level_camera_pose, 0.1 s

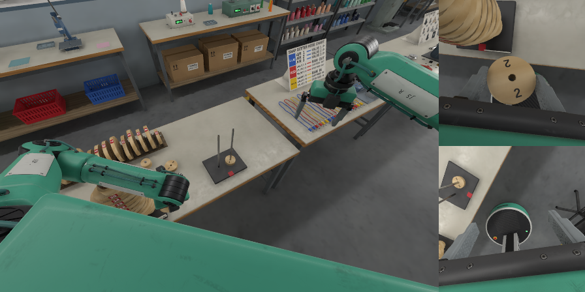R 326 403 422, 0 100 0, 95 0 -30, 110. L -195 657 222, -32 94 15, 88 24 41, 73. Base. Camera 1637, 0 80 60, 100 0 0
R581601355500600500595500470110 L451664306468594515588524541073 B500500500

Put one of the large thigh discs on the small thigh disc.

L459661317473593524592518534063
